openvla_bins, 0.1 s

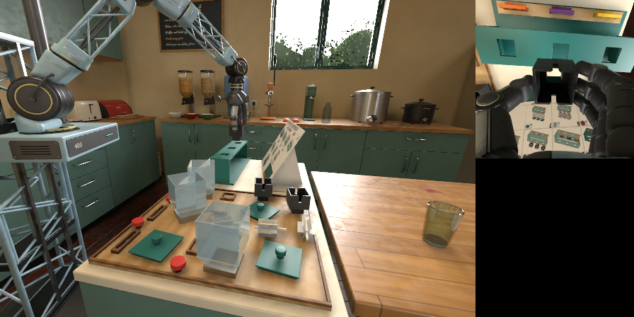R -5 -163 1091, 0 96 29, 21 -29 93, 60, tips 0 -42 175, 30 41 178, 0 41 178, -30 41 178. Base. Camera 394, 1 -96 -28

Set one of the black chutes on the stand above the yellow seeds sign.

129 120 146 128 129 129 75 128 128 128 128 128 128 128 128 128 128 128 128 128 128 128
